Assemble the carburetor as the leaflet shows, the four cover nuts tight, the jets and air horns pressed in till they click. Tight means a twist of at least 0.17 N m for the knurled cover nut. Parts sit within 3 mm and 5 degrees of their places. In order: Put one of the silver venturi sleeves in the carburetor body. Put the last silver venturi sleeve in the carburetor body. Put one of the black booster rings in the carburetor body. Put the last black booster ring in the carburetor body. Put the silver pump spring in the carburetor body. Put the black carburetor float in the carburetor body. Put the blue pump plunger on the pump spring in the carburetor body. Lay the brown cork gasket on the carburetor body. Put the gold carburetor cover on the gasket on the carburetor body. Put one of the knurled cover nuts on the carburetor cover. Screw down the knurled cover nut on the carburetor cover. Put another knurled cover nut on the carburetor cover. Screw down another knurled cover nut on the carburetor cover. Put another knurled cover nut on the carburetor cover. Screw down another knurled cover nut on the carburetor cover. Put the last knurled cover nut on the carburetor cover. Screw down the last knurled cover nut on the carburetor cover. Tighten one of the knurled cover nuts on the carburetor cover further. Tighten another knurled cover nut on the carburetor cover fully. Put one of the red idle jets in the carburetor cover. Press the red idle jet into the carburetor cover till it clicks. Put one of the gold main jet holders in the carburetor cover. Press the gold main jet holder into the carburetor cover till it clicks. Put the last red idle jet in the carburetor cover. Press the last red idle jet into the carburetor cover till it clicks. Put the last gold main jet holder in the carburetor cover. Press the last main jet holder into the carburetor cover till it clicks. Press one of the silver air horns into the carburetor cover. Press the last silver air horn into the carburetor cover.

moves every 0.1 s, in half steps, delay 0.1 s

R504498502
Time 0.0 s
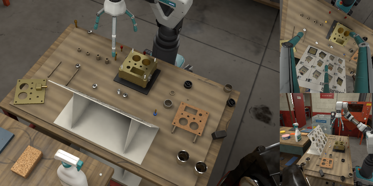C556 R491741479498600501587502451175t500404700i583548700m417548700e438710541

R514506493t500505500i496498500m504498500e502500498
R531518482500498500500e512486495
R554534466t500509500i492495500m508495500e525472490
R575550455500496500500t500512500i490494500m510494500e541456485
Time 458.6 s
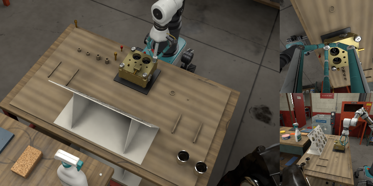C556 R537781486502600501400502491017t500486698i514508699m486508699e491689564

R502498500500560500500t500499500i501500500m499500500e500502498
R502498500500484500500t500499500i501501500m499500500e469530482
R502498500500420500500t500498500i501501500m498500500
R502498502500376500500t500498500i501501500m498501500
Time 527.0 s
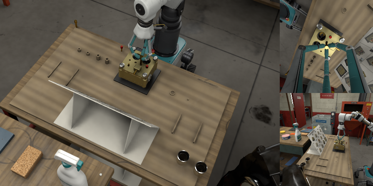C556 R520771478500600502458502409010t500489699i511506699m491506699e474704559

R502512502
R502512502
R502512502
R502514500
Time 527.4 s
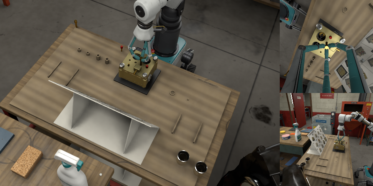C556 R520773478500600502458502409010t500489699i511506699m492506699e474705558

R502514500
R502514502
R502510502
R502508502
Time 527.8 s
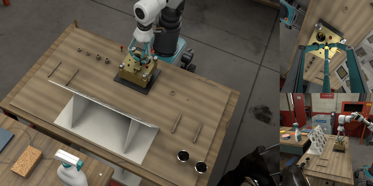C556 R520775478500600502458502409010t500489699i511506699m492506699e473706558

R502498500
hold
hold
hold
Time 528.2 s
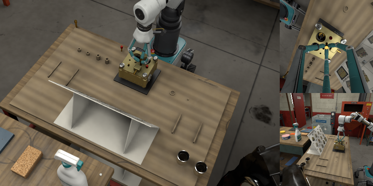C556 R520776478500600502458502409010t500488699i511506699m492506699e473706558

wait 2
Rt500506499i490495497m510495496
Rt500503499i495498498m505497498
R502494502t500500499i500500499m499500500
R502488502t500499500i501500500m499501500
R502482502t500499500i501501500m499501500
R504478502t500498500i502501500m498501500
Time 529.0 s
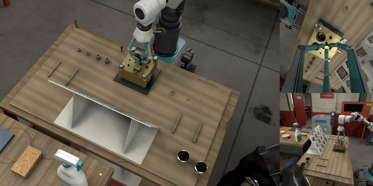C556 R520774478500600502458502409014t500486699i513507699m490506699e473706558

R506478502t500497500i503502500m497502500
R506484502t500496500m495503500
Rt500497500m496502500
Rt500498500m497501500
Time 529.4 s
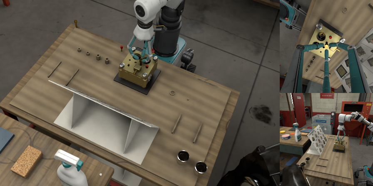C556 R520772478500600502458502409022t500482699i516509699m485509699e474705558

Rt500503500i498499500m502498500
Rt500505500i497498500m504497500
Ri497498500
Rt500505500i497498500m504498500
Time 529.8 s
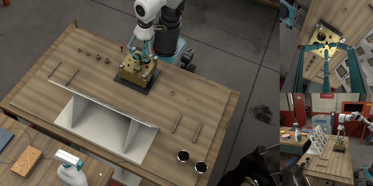C556 R520772478500600502458502409015t500486699i513507699m488507699e474705558

Rt500505500i497498500m504498500
Rt500505500i497498500m504498500
Rt500505500i497498500m504498500
Rt500505500i497498500m504498500
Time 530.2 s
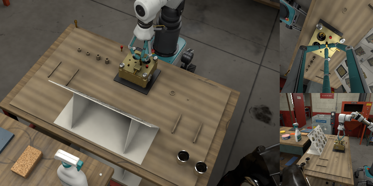C556 R520772478500600502458502409004t500493699i509505699m493504699e474705558

Rt500505500i497498500m504498500
Rt500503500i496498500m504497500
hold
Ri496498500
R504498500t500504499i498499499m504497498
R504506500t500508497i492496497m510494496
R504514500t500513495i487492494m515490493
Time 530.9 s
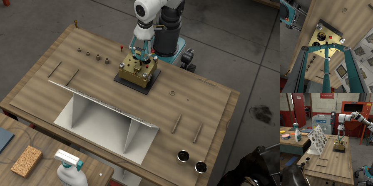C556 R520772478500600502458502409000t500496700i506504700m495504700e474705558

R504522502t500514494i484491492m518488491
R502524502t500514494
R502526502
R500528500
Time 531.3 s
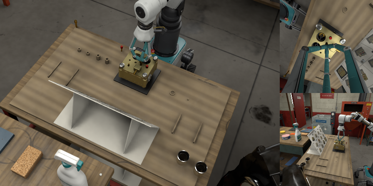C556 R520774478500600502458502409000t500497699i505503699m497504699e473706558

R500528500
R500524500
R502520500
R502520500
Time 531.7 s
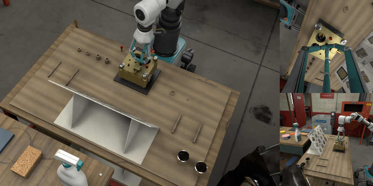C556 R520777478500600502458502409000t500497699i505503699m497504699e472707558

R502518500
R500518500
hold
hold
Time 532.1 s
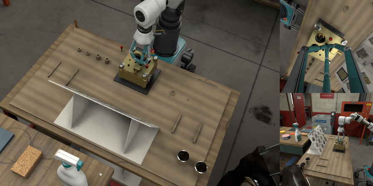C556 R521778478500600502458502409000t500497699i506503699m497504699e472708557

R498494506502496500500e500496502
R493474514502494500500
R480460537502490500500
R466452562500490500500
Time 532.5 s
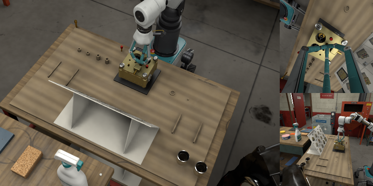C556 R520777479500600503460503408000t500497699i505503699m497504700e471707559

R454462591500488500500e429476571
R443480610500486500500e412482588
R438500618500486500500e406492594
R436516621500486500500
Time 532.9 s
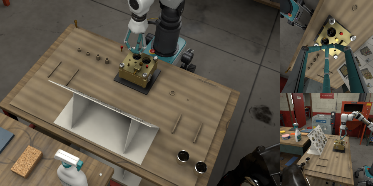C556 R512772492500600502466502406000t500497699i505503699m497504700e458703572

R437538614502486500500
R443558606502486500500t500513495m516489492
R454574589502488500500t500508497i490494496m510492495
R467580572502488500500t500501499i496497499m503496498e445540548
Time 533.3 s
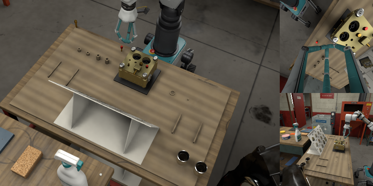C556 R502778510500600502474502404000t500497699i505503699m497504700e444707586

R481578549502486500500t500491500i505503500m493502499
R490572533502486502500t500496500i501501500m497500499
R497558518t500493500i505504500m494503500
R499544510500492500500t500490501i509505501m491505501
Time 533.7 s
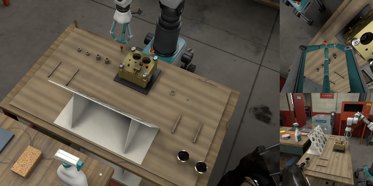C556 R498791518500600502481502402005t500491699i508505699m492504699e439712589

R500528504500496500500t500489500i510506500m490506500
Ri507504500m493504500
R502504500
hold
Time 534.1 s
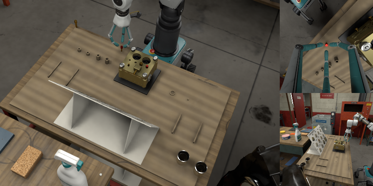C556 R497795519500600503483502401029t500479699i518511699m482510699e438714589

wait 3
R504508502
R504516502t500502500i498499500m502499500
R504524502t500503499i496497499m504498499
R504526502t500501500i499499500m501499500
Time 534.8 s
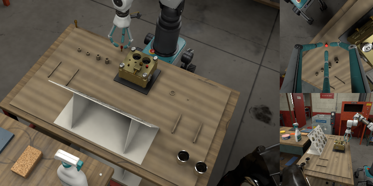C556 R498797519500600503483503401027t500480699i518510699m483510699e438715588

R504518502t500502499i497498499m503498499
Rt500505499i494497498m506496498
Rt500501500i499499500m501499500
R502500502t500499501i501501501m499501501
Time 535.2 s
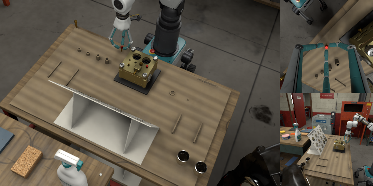C556 R498800519500600503483503401016t500484698i512507698m488507698e437716588

Rt500499501i500500501m500500501
R502498500t500504499i495497499m505497499
Rt500503501i497499501m502499501
R504498500t500503501i498499501m502499501
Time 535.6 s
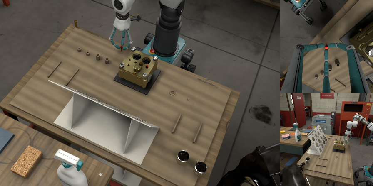C556 R498800519500600503483502401013t500486699i511506699m489506698e437716588

Rt500503501i498499501m502499501
Rt500505500i496497500m504498500
Rt500506500i496497500m504498500
Rt500503499i497498499m503498499
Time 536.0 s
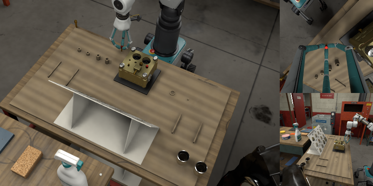C556 R498800519500600503483502401009t500489700i510506700m491506700e437716588

Rt500506497i491495496m508495496
hold
hold
Ri493495497
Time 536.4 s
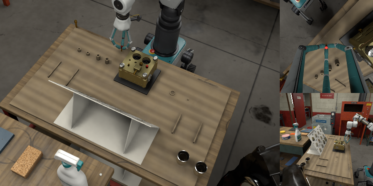C556 R498800519500600503483503401008t500489699i509505700m491505699e437716588

hold
hold
R502476498e504488504
R503452492
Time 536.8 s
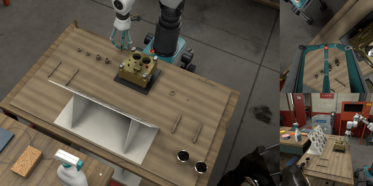C556 R498800519500600503483503401008t500489699i509505700m491505699e438716588

R509424477
R513408461
R518400439
R523400422e555464448
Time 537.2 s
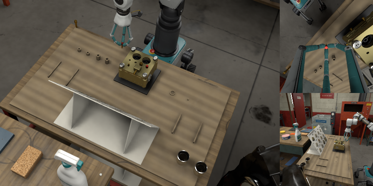C556 R499787514500600502483502402008t500489699i509505700m491505699e442710586

R526406406e562468440
R527414398
R529428398
R529444400
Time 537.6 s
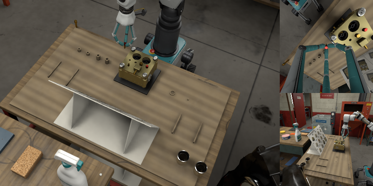C556 R503773498500600503483503402008t500489699i509505700m491505699e452706576

R528464412
R523482426i492496496
R517500449
R510514469
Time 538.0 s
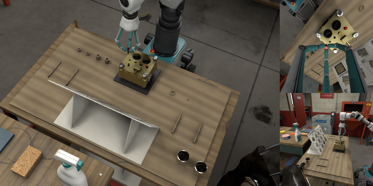C556 R507770486500600503483503402008t500489699i509506699m491505699e462706566

R505514486
R504508496498498500500
hold
hold
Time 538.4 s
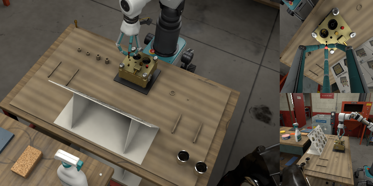C556 R507772484500600503484503401008t500489699i509506699m491505699e462707565

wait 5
R504500502
R508502501e506496498
R510504501e506496498
R512504503e506498496
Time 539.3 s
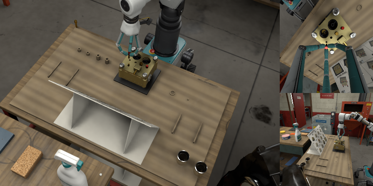C556 R507772484500600502484502401008t500489699i509506699m491505699e462707565

R510506503e502504494
R508508501e500508494
R504510500e498510494
R504510500
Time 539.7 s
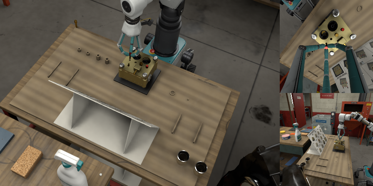C556 R508773484500600502484502401008t500489699i509506699m491505699e463707565

R502512500
R502512502
R502512502
R502512502
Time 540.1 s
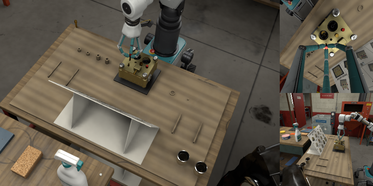C556 R508775484500600502484502401008t500489699i509506699m491505699e462708565

R502512500
R504512500
R504512500i494495498m508497498
R504510502
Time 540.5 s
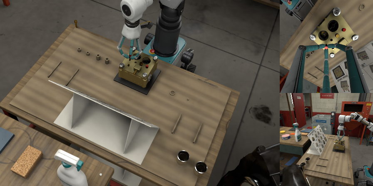C556 R508778484500600502484502401007t500489699i508506699m491505699e461709564

R502510502
R502510502
R504510500
R504512500
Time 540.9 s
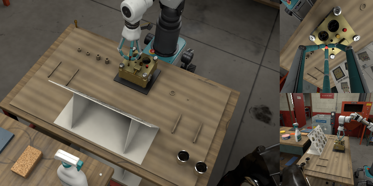C556 R508780484500600502484502401008t500489699i509506699m492505699e461710564

R504510502
hold
R504502502
hold
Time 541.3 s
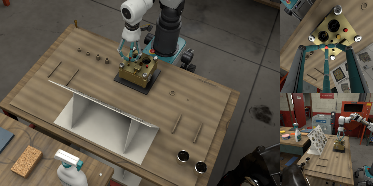C556 R508781484500600502484502401008t500489699i509506699m492506699e461710564

hold
hold
Rt500504499i494496498m506496498
Rt500501499i498499499m502499499
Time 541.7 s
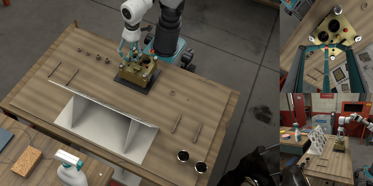C556 R508781484500600502484502401008t500489699i509506699m491505700e461711564

R504490500t500499500i501500500m500501500
R504482500t500499500i501501500m499501500
R502476500t500498500i502501500m499501500
R502474500t500498500i502501500m498501500
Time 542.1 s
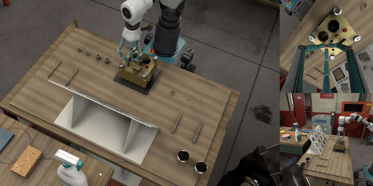C556 R509780484500600502484502401012t500487699i510507699m490507700e461710564

Rt500496500i503502500m497502500
Rt500497500i503501500m496502500
hold
Rt500502500i498498500m503497500
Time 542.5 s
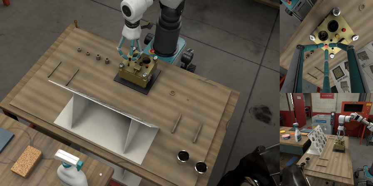C556 R508778484500600502484502401020t500484699i514508699m486509700e461709564

Rt500504500i496498500m505497500
Rt500504500i496498500m505497499
Rt500504500i496498500m505497499
Rt500504500i496497500m504497500
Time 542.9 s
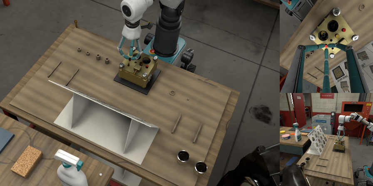C556 R508778484500600502484502401008t500488699i509506699m492505699e461709564

Rt500504500i496497500m503498500
Rt500504500i496498500m504498500
Rt500504500i496498500m504498500
Rt500504500i496498500
Rt500501500i498499499m502499499
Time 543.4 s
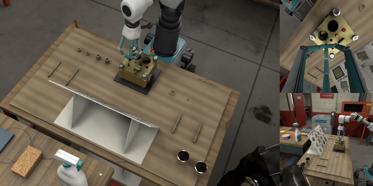C556 R508778484500600502484502401000t500493700i505503700m495503700e461709564

R502498502t500506498i492495497m508495497
R502502502t500510496i486492494m514492494
R502506502t500513495i482490492m518490492
R502508502t500513495
R502510502
R502510502
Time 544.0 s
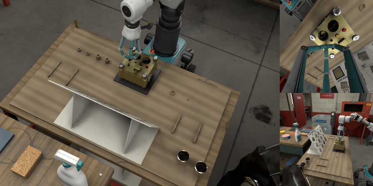C556 R508778484500600502484502401000t500495699i504502700m496502700e461710564

R502514502
R502516502
R502518502
R502520502
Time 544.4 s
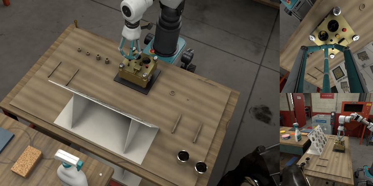C556 R508779484500600501484501401000t500495699i504502699m496502699e461710564

hold
hold
R495506510e494498506
R483494521
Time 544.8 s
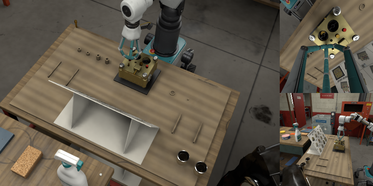C556 R508779484500600501484501401000t500495699i504502699m496502699e461710564

R461488543
R438486564
R419490584
R412496596e420502592
